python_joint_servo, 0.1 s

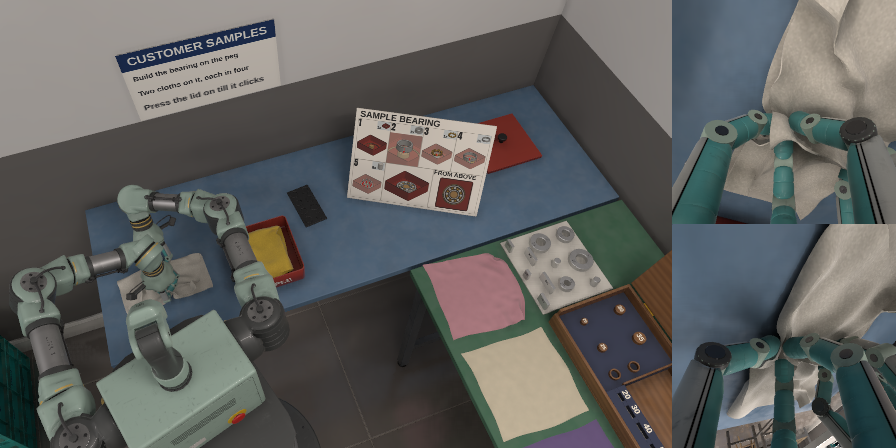R joints 80 19 -90 62 145 -118 -80, 513 -107 18, -43 12 -90, -86 25 44, 4, tips 0 -12 144, 8 3 142, -9 5 143. L joints 96 -3 -113 92 -107 78 114, 429 -86 13, 0 0 -100, 72 69 0, 6, tips 0 13 144, 7 -4 143, -9 -6 143. Torso joints 310. Base. Camera -461 -34 1560, 43 -32 -84, -59 -81 1
right.servo_j([1.395, 0.325, -1.572, 1.088, 2.536, -2.059, -1.403])
right.gripper.move(0.004)
right.move_thumb(0.000, -0.012, 0.144)
right.move_index(0.008, 0.003, 0.142)
right.move_middle(-0.009, 0.005, 0.143)
left.servo_j([1.676, -0.049, -1.980, 1.599, -1.861, 1.363, 1.987])
left.gripper.move(0.006)
left.move_thumb(0.000, 0.013, 0.144)
left.move_index(0.007, -0.004, 0.143)
left.move_middle(-0.009, -0.006, 0.143)
torso.move(0.310)
base.move(0.000, 0.000, 0.000)

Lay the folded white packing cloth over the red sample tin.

right.servo_j([1.400, 0.328, -1.573, 1.096, 2.542, -2.061, -1.397])
right.gripper.move(0.000)
right.move_thumb(0.000, 0.002, 0.137)
right.move_index(-0.009, -0.005, 0.131)
right.move_middle(0.008, -0.005, 0.132)
left.servo_j([1.674, -0.048, -1.982, 1.599, -1.859, 1.363, 1.985])
left.gripper.move(0.000)
left.move_thumb(0.000, 0.000, 0.137)
left.move_index(-0.009, 0.005, 0.132)
left.move_middle(0.008, 0.004, 0.132)
